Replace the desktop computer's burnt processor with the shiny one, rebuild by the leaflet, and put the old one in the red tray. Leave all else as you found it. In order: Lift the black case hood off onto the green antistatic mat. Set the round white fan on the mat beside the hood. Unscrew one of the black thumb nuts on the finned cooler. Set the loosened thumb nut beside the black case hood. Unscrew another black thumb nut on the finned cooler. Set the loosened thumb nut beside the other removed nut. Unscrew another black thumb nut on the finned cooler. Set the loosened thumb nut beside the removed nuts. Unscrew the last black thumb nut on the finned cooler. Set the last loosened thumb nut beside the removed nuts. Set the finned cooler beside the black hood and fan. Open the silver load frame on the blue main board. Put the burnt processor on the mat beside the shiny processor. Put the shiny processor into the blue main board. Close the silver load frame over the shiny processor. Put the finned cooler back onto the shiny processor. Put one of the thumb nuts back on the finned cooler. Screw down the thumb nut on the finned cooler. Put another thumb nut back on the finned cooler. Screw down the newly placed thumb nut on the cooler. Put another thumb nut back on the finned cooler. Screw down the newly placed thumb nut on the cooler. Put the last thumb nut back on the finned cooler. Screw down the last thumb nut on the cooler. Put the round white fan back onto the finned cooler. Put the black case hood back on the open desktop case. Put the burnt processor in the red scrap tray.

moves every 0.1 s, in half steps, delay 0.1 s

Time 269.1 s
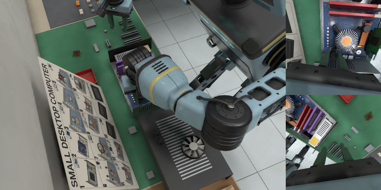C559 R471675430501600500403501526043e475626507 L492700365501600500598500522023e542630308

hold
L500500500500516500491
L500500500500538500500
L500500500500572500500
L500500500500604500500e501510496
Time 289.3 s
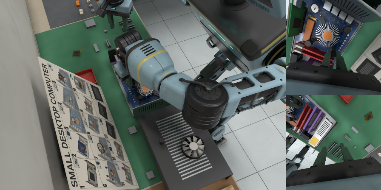C559 R471675430501600500403501526043e475627507 L485700382500600500408500462017e532635322

L500500500500620500500e500510497
L500500500500622500500
L500500500500622500500e499504501
L500500500500622500500
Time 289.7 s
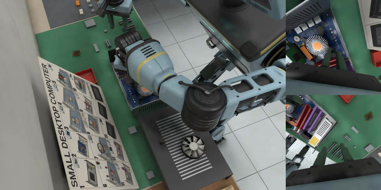C559 R471675430501600500403501526043e475628507 L485700382500600500412500548017e532637322

L501500499500620500500
L501500499500620500500e501510496
L500500500500620500500
L500500500500620500500e499504501
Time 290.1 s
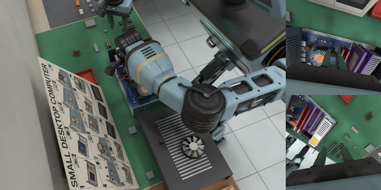C559 R471675430501600500403501526043e475627507 L485700382500600500471500596017e532638322

L500500500500622500500
L500500500500616500500e500502500
L500500500500576500500
L500500500500528500500
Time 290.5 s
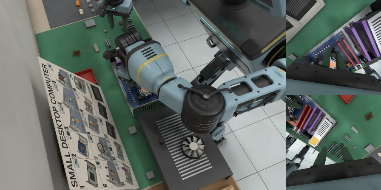C559 R471675430501600500403501526043e475627507 L485700382500600500555500583017e532639322

hold
hold
L500500500500484500515
L500500500500464500506
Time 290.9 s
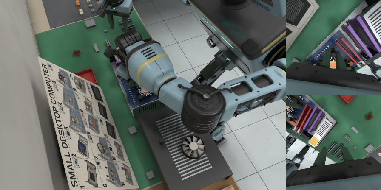C559 R471675430501600500403501526043e475627507 L485700382500600500554500584023e532640322

L500500500500428500500
L500500500500396500500e501494499
L500500500500382500500
L500500500500380500500e499488504
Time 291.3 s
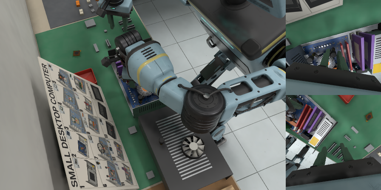C559 R471675430501600500403501526043e475627507 L485700382500600500500500600023e532639322

L500500500500380500500
L500500500500380500500
L500502500500380500500e501494499
L500500500500378500500
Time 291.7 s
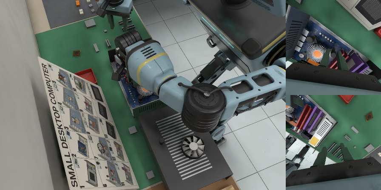C559 R471675430501600500403501526043e475627507 L485700382500600500416500554023e532637322

L500500500500378500500e500486503
L500498500500380500500
L500500500500378500500e501486501
L501502501500380500500
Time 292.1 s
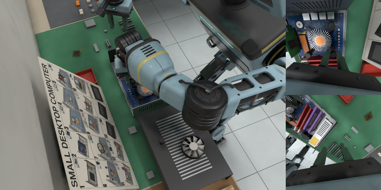C559 R471675430501600500403501526043e475627507 L485700382500600500402500479023e532635322

L500500500500380500500e500486503
L500500500501380499500
L500500500500380500500e502484504
L500502500500380500500
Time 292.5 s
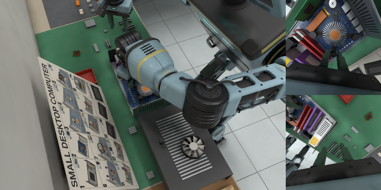C559 R471675430501600500403501526043e475627507 L485700382500600500466500406023e533632323

L499500501500380500500e502484504
L500498500500378500500
L500500500500378500500e503478506
L501502501500380500500
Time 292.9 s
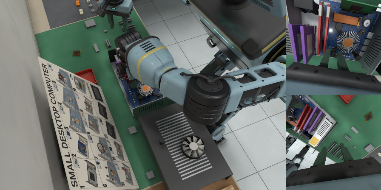C559 R471675430501600500403501526043e475627507 L485700382500600500542500409023e533630324

L500498500500380500500e503480506
L500498500501380501500
L500500497500378500500e505476507
L499500499500388500500
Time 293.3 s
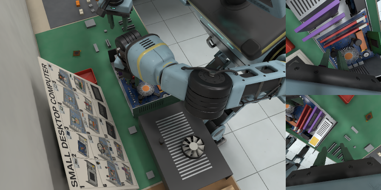C559 R471675430501600500403501526043e475627507 L485700382500600500599500487023e533624326

L499498499500428500500
L500500500
hold
hold
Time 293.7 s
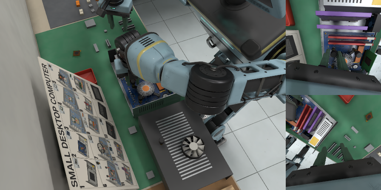C559 R471675430501600500403501526043e475627507 L485700382500600500598500518023e533623327

L501500501500516500491
L501500501500538500500
L500500500500572500500e498510496
L500500500500604500500
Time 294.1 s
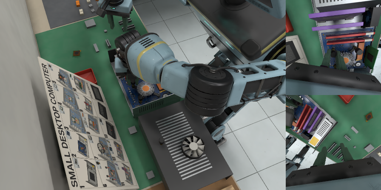C559 R471675430501600500403501526043e475627507 L485700382500600500599500490017e533624326

L500500500500618500496e497518494
L501500501500620500500
L501500501500622500500e497520494
L500500500500622500500
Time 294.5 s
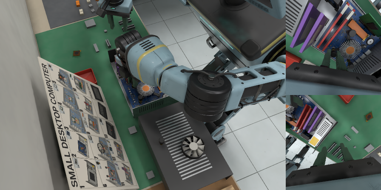C559 R471675430501600500403501526043e475627507 L485700382500600500555500416017e533628324

L500500500500620500500e497516497
L500500500500620500500
L500500500500620500500e498516496
L500500500500620500500
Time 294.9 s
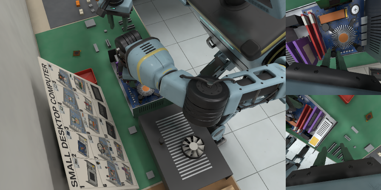C559 R471675430501600500403501526043e475627507 L485700382500600500469500405017e533632323

L500500500500620500500e499510499
L500500500500622500500
L500500500500622500500e499512499
L501500499500622500500
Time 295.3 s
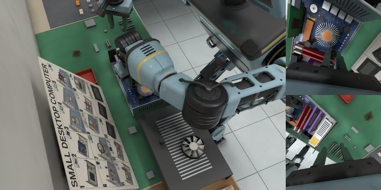C559 R471675430501600500403501526043e475627507 L485700382500600500407500464017e532635323

L501500499500620500500e500510497
L500500500500620500500
L500500500500622500500e499504501
L499500499500620500500
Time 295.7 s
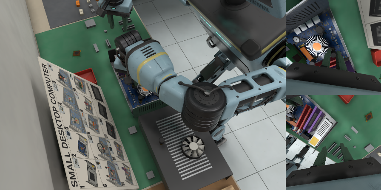C559 R471675430501600500403501526043e475627507 L485700382500600500414500550017e532637322

L499502499500620500500
L500502500500620500500e499506501
L500500500500622500500
L500500500500622500500
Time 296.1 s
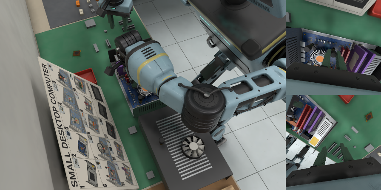C559 R471675430501600500403501526043e475627507 L485700382500600500485500599017e532639322

L499502499500620500500e500510497
L499502499500612500500
L499502501500572500500
L499502501500526500500
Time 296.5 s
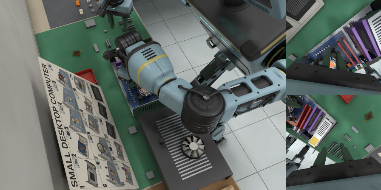C559 R471675430501600500403501526043e475628507 L485700382500600500556500583017e532641322

hold
hold
L500502500500484500514
L499502499500462500506e501494499
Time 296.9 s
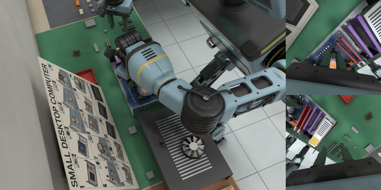C559 R471675430501600500403501526043e475628507 L485700382500600500554500584025e532641322

L499500499500428500500
L500498500500396500500e499488504
L501498501500382500500
L500500500499380501500
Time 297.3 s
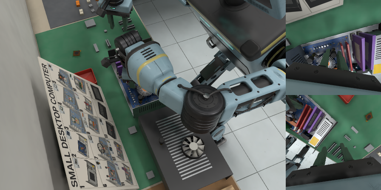C559 R471675430501600500403501526043e475627507 L484700382500600500489500599023e532639322

L500502500500380500500e501496499
L500500500500380500500
L500500500500378500500e499488504
L501500501500378500500
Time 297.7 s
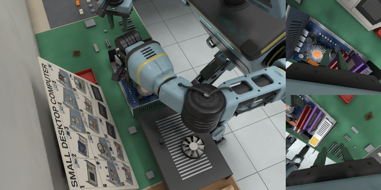C559 R471675430501600500403501526043e475627507 L485701382500600500416500554023e532638322

L500500500500378500500e500486503
L500500500500380500500
L500498500500380500500
L500500500500380500500e501486501
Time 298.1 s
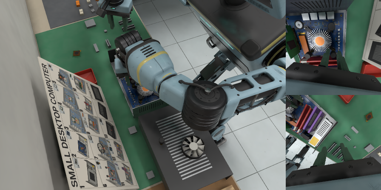C559 R471675430501600500403501526043e475628507 L485700382500600500402500479023e532636322

L500500500500378500500
L500500500500378500500
L500500500501380499500e503484503
L500500500500380500500
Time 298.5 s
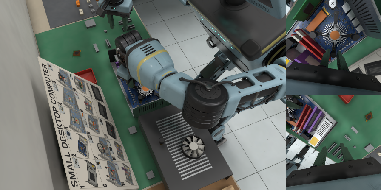C559 R471675430501600500403501526043e475628507 L485701382500600500466500406023e533632323

L500500500500380500500
L501500501500378500500e502484504
L500500500500378500500
L500500500500380500500e502480507
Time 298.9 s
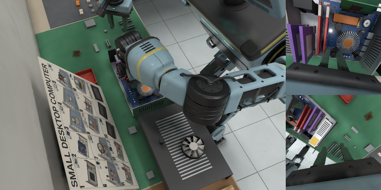C559 R471675430501600500403501526043e475627507 L485700382500600500552500414023e533629324

L500502500500380500500
L500498500500380500500
L500498500500380500500e503476508
L500500500500386500500
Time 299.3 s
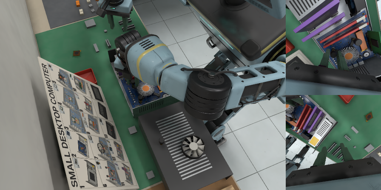C559 R471675430501600500403501526043e475627507 L485701382500600500599500486023e533625326

L500500500499428501500
L500502500500474500500
hold
hold
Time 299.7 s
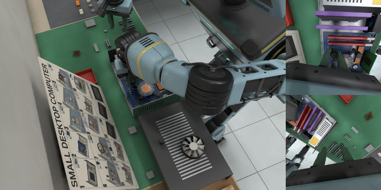C559 R471675430501600500403501526043e475627507 L485701382500600500598500519023e533623327

L500498500500518500491
L500498500500538500500
L500500500501572501500e500508494
L499500501501604501500
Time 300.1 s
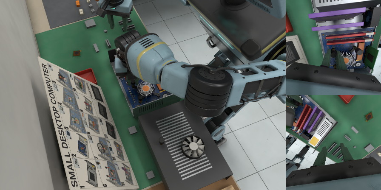C559 R471675430501600500403501526043e475627507 L485700382500600500599500490017e533625326

L500500500500618500500
L500500500500620500496e498518493
L500500500500620500500
L500500500500620500500
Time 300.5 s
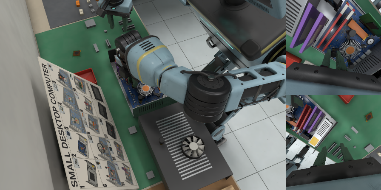C559 R471675430501600500403501526043e475627507 L485700382500600500555500416017e533629324

L500500500500620500500e500514494
L500500500500622500500
L500502500500622500500
L500502500500620500500e498512496
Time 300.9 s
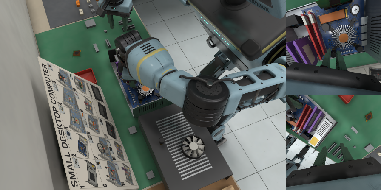C559 R471675430501600500403501526043e475627507 L485700382500600500470500405017e532633323

L500502500500620500500
L500500500500622500500
L501500499500620500500e499510499
L501500499500622500500
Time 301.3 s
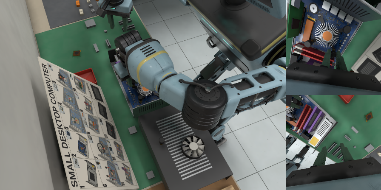C559 R471675430501600500403501526043e475627507 L485700382500600500407500464017e532635322

L501500499500622500500
L501500499500620500500e500510497
L500500500500620500500
L500500500500620500500e499504501
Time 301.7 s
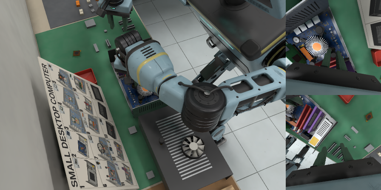C559 R471675430501600500403501526043e475628507 L485700382500600500413500550017e532638322

L501500499500622500500
L501500499500622500500e501506496
L499500499500620500500
L500500500500620500500e500504500
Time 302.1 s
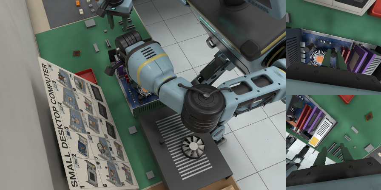C559 R471676430501600500403501526043e475628507 L485701382500600500485500599017e532640322

L499500499500620500500
L499500499500614500500
L500500500500572500500
L500500500500526500500
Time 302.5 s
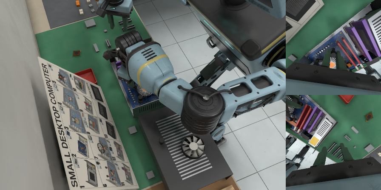C559 R471675430501600500403501526043e475627507 L485701382500600500556500583017e532641322

hold
hold
L500500500500484500515e499488504
L500500500500462500506
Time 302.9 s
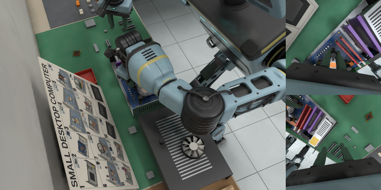C559 R471675430501600500403501526043e475627507 L485701382500600500557500582018e532641322

L499500501500426500500
L500502500500396500500
L500500500500382500500e501492499
L500500500500380500500
